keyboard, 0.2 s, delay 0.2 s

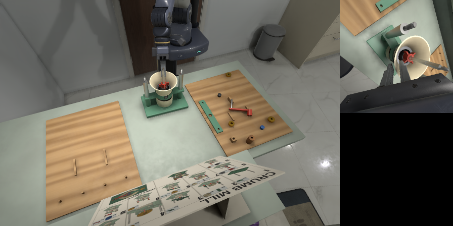R -27 587 633, 2 89 -45, 3 -45 -89, 18. Base. Camera 1582, 0 82 58, 100 0 0

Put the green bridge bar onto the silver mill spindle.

> d1 r18 w9 e1 z4
